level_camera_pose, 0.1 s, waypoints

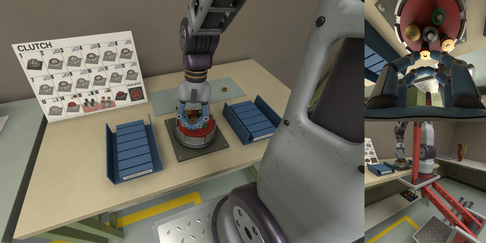R 33 394 335, -2 98 -22, 99 0 -11, 17, tips 18 -16 146, 18 17 146, -18 5 142, -18 -5 142. Base. Head -19 49. Camera 1374, 0 76 65, 100 0 0
R508599334498598478599500489017t500500500i500500500m500500500r500500500 B500500500 E500500

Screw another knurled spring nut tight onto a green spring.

R506599335483598486564500423002t500522490i499469485m500482490r500518490 E498500
